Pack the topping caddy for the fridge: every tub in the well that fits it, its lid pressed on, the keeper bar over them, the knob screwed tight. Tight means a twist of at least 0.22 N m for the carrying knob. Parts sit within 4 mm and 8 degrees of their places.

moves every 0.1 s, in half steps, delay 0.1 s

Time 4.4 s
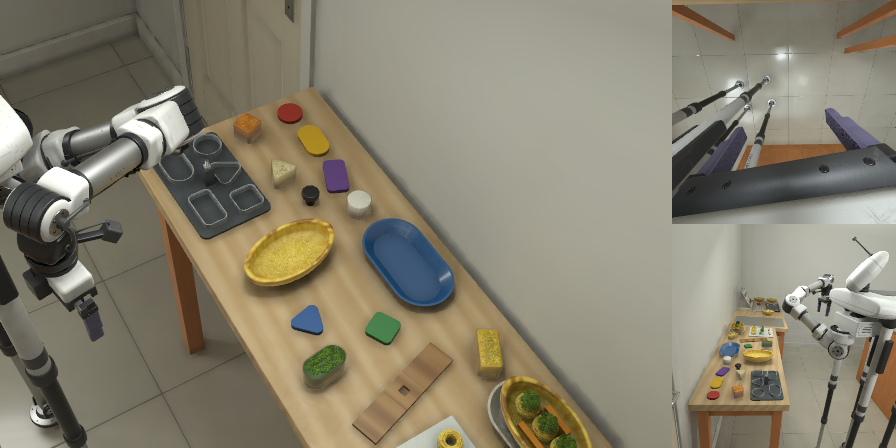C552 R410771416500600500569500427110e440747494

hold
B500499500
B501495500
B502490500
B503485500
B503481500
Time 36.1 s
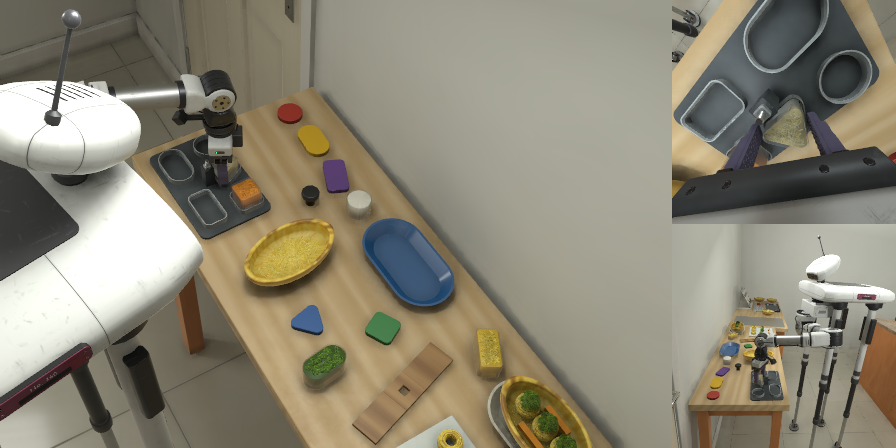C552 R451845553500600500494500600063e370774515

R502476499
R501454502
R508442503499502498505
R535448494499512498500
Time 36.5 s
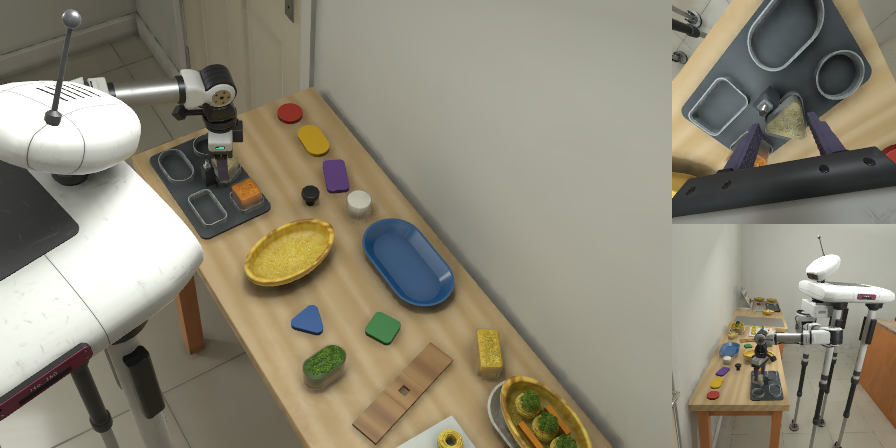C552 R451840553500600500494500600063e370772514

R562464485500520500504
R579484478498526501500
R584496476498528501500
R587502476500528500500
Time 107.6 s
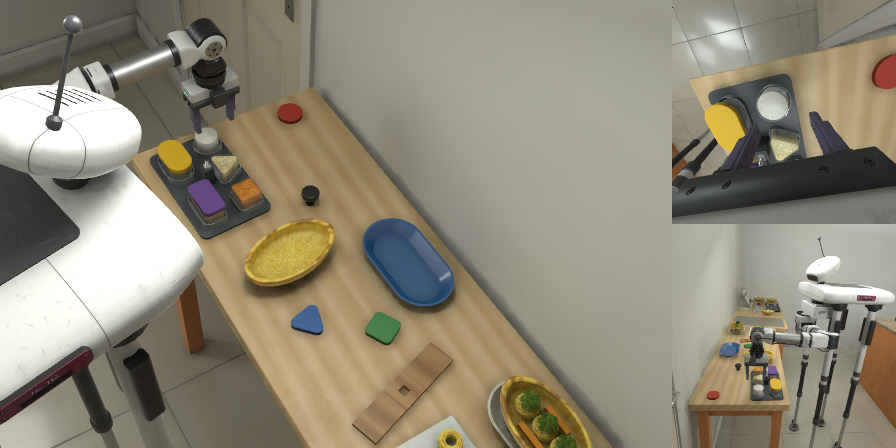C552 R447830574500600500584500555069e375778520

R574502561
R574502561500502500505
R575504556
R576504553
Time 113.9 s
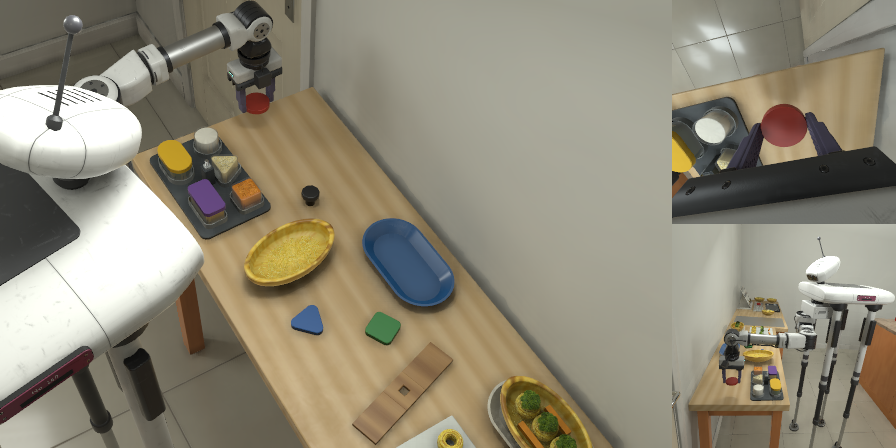C552 R464833590500600501584500554058e395779532

R416500444
R420502444500498500500
R434512453
R452522466
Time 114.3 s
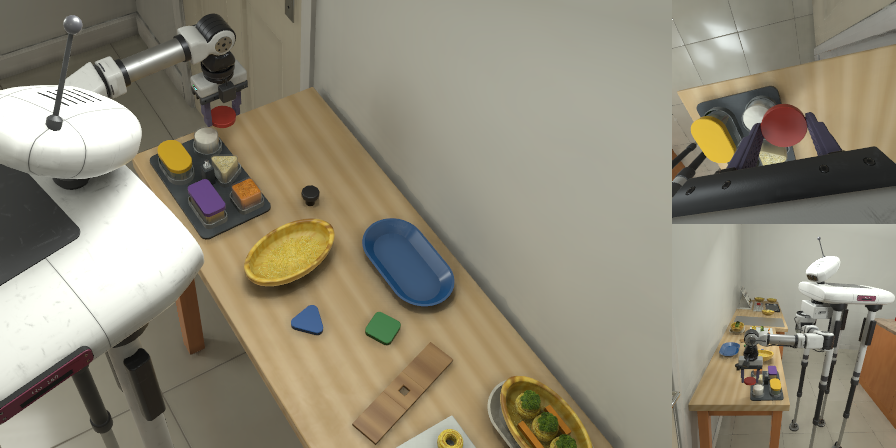C552 R446832578500600501583500555058e376778521

R473526482
R490524494
R497516499
R498508501
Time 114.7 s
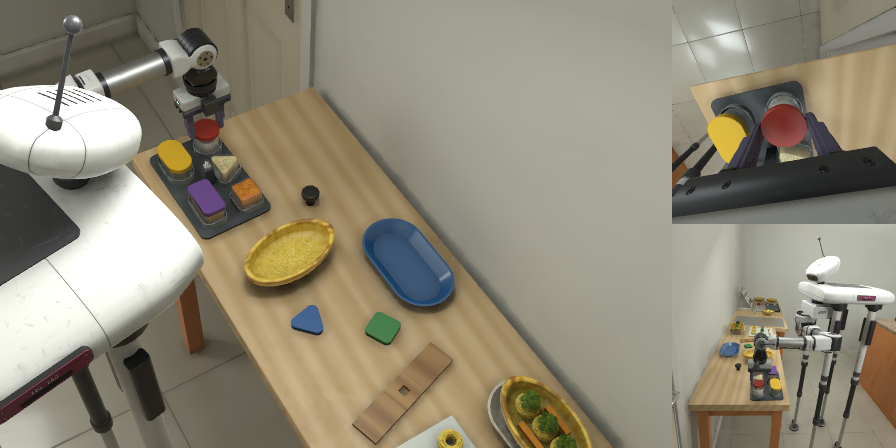C552 R440837573500600500583500555058e370781516

R501504502
hold
hold
R500502500
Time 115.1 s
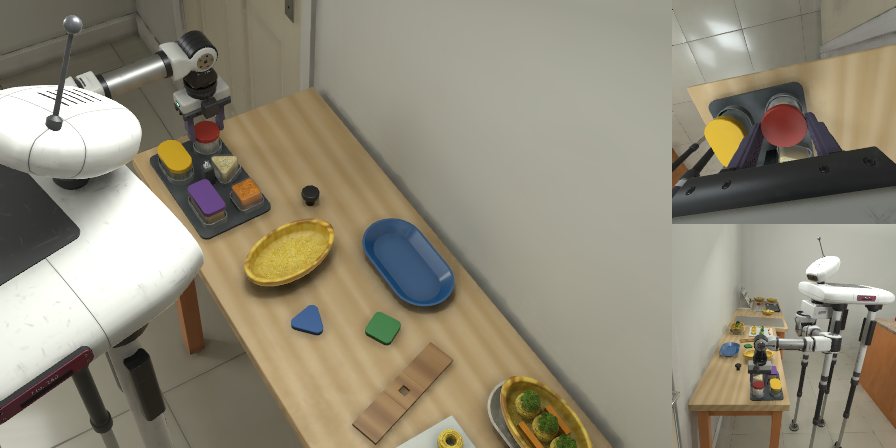C552 R440839574500600500583500555058e370781516

hold
R501504502
hold
hold
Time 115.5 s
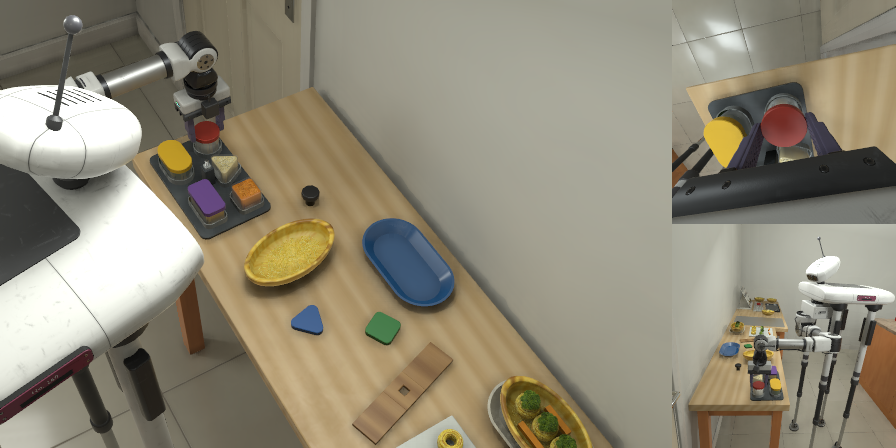C552 R440839574500600500583500555058e370781516

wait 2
R498500501
hold
R498502501
hold
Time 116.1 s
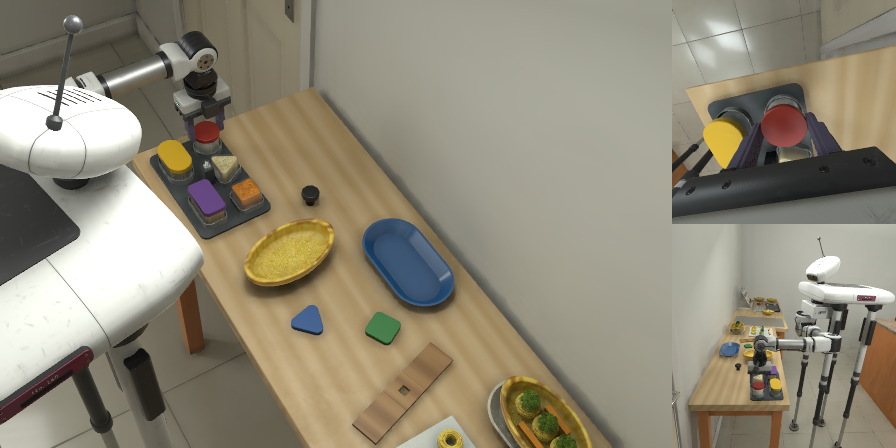C552 R440839574500600500583500555058e370782516

R500504500
hold
R500502500
R500502500
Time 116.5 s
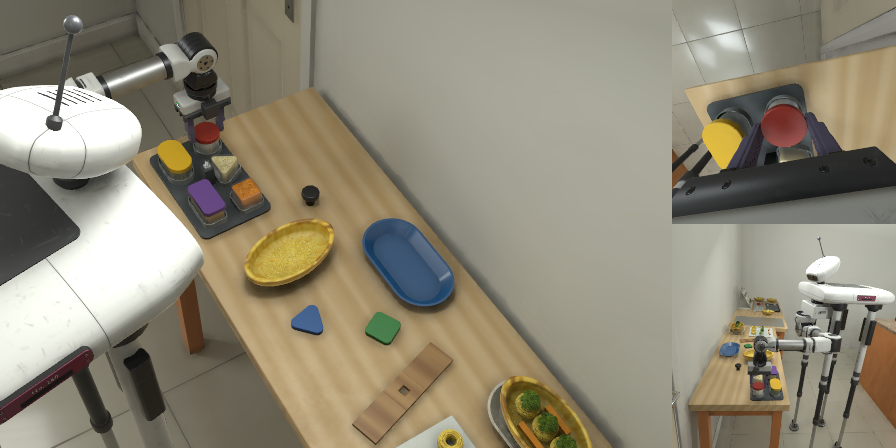C552 R439840574500600500583500555058e370782516

R499504498
hold
R500504500
hold
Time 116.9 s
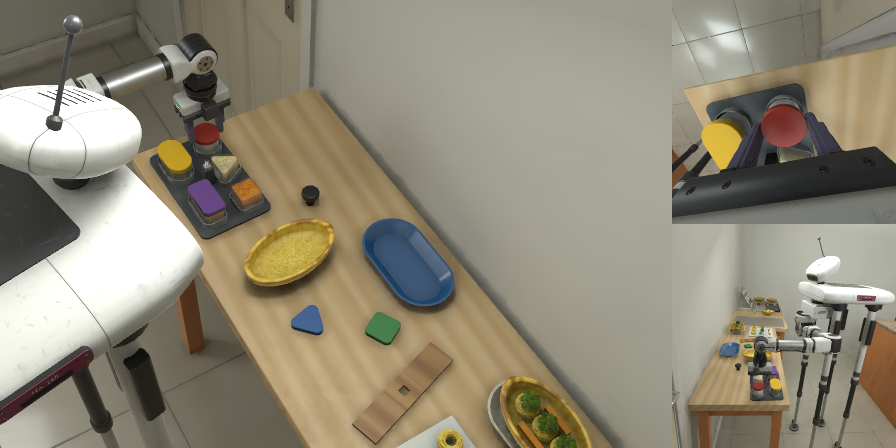C552 R439840574500600500583500555058e370782516

R500502500
R500504500
hold
R500502500
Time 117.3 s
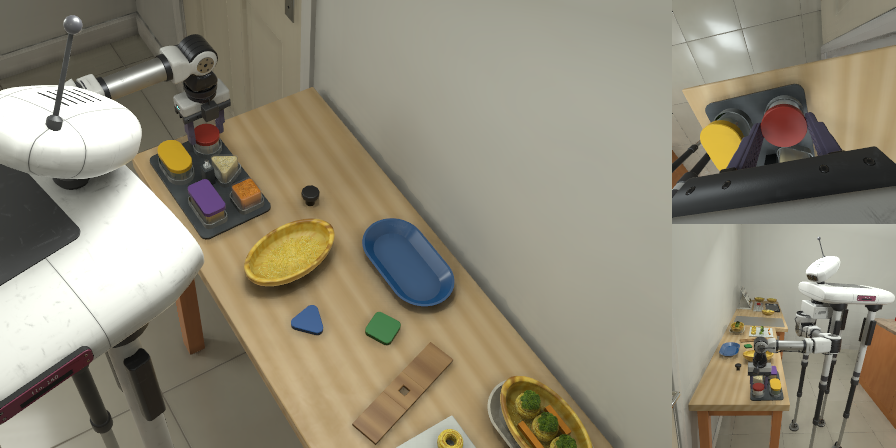C552 R439841574500600500583500555058e370783516

R500502500
R500504500
R498504501
R498506501
R500500500
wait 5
R498504501
R498510501
R498514501
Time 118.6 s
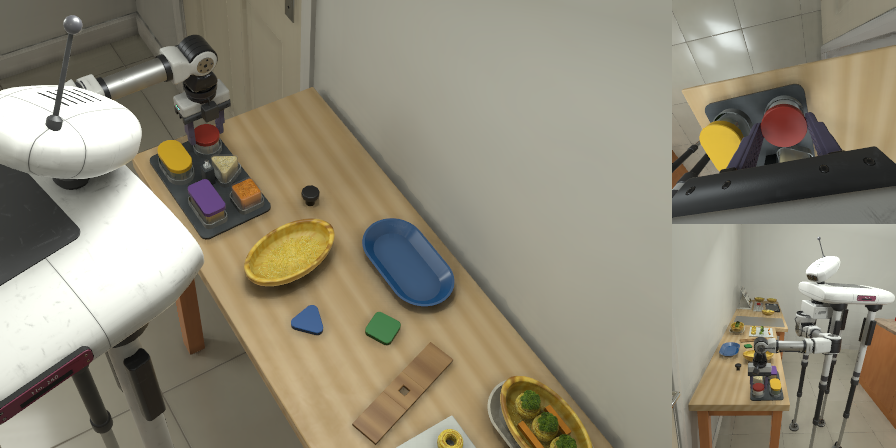C552 R439841574500600500583500555058e370783516

R500516500
R500518500
hold
R498520501
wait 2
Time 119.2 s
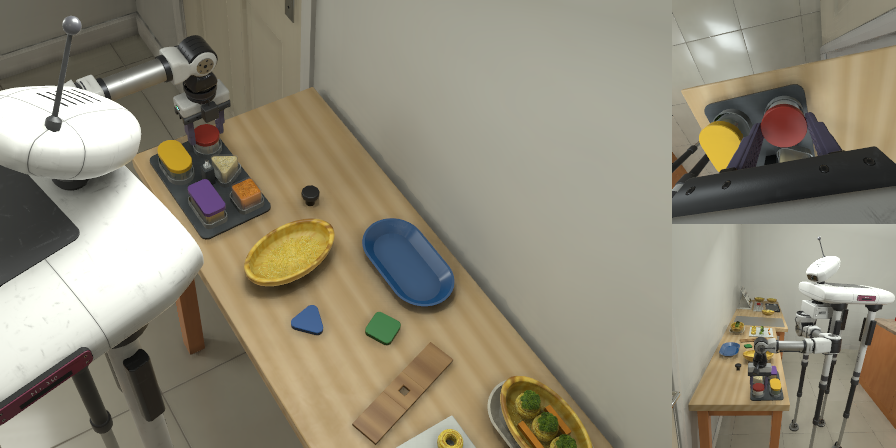C552 R439842574500600501583500555059e370783516

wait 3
R501502502
R501502502498500501514
R501504502500500500509
R501504502500500500500
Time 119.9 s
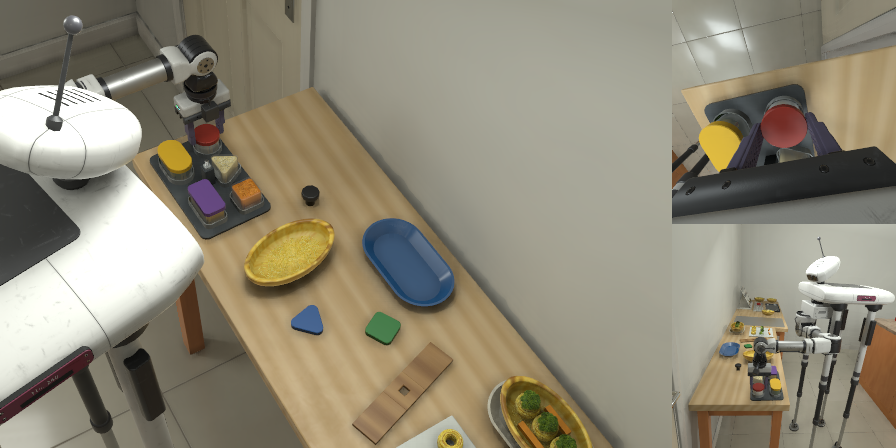C552 R439842574500600500583500555058e370783516

hold
hold
hold
hold
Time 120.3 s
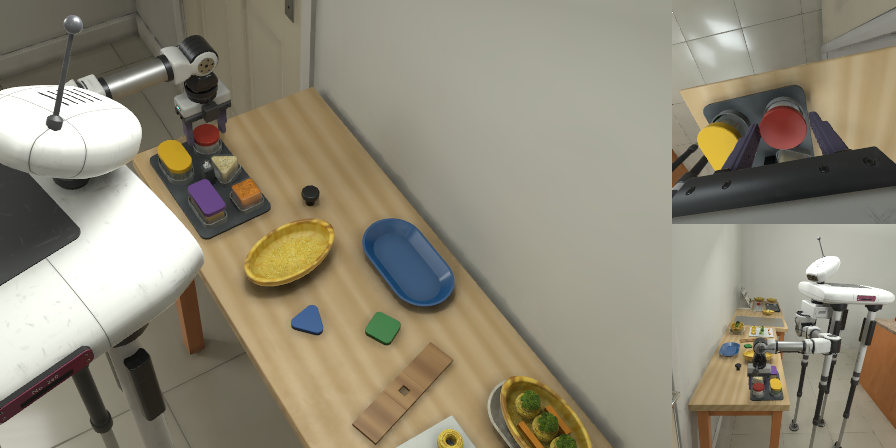C552 R440842574500600500583500555067e370783517

hold
R500490500
R500478500
R500460500
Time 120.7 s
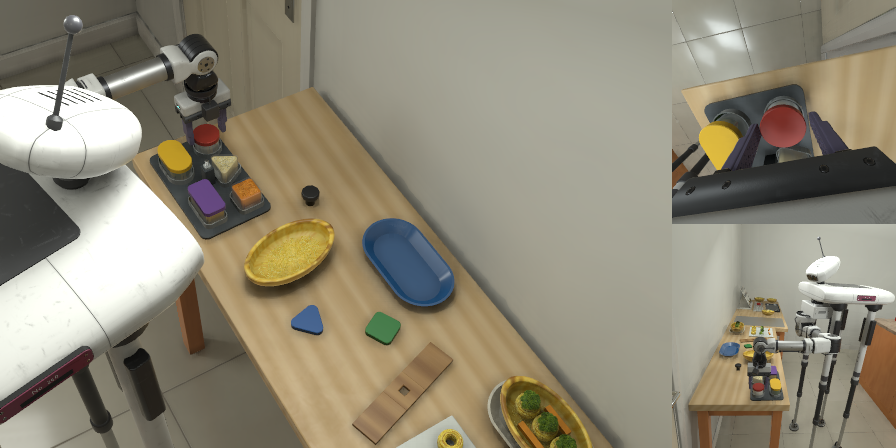C552 R440840574500600500583500555067e370783516

R503448496500500500505
R520448474500502500500
R536458448500504500503
R550476430500506500500
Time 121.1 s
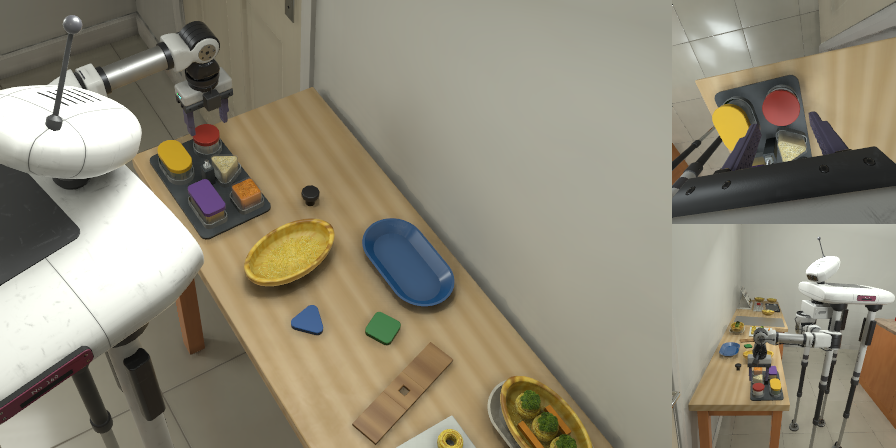C552 R443830570500600500584500555070e370777516

R555492423500508500500
R560498423499508498500
R562496424497506499500
R561498422498506501500
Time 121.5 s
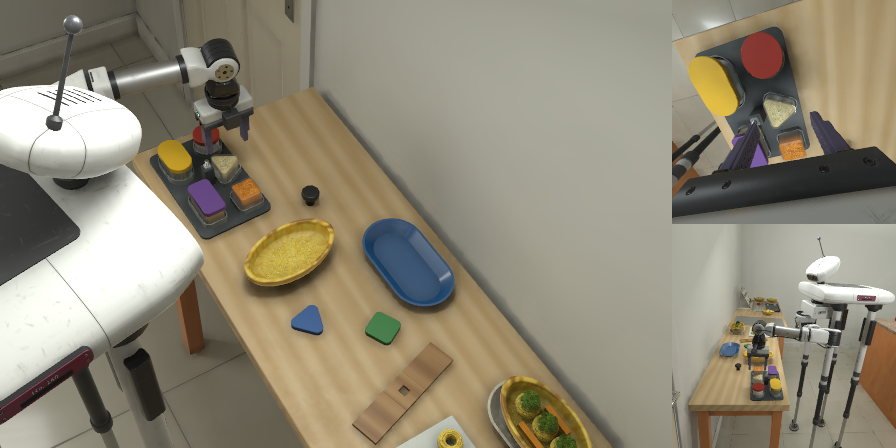C552 R455828554500600500587500550070e372774516

R561500422500506500504
R562502424499508498500
R564500423499508498505
R561498420500506500500
